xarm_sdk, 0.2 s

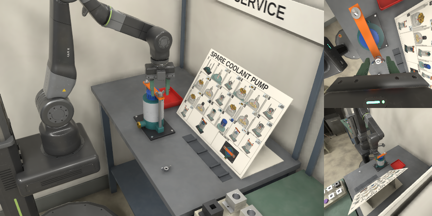R 462 -60 209, 0 0 -100, 95 -31 0, 48. Base. Camera -43 -1059 873, 38 74 -55, 89 -46 0
arm.set_servo_cartesian([462.3, -59.8, 208.8, 179.9, 0.1, 71.7])
arm.set_gripper_position(371)
base.move(0.0, 0.0, 0.0)

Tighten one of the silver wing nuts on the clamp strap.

arm.set_servo_cartesian([462.2, -59.4, 209.3, 179.9, 0.1, 99.2])
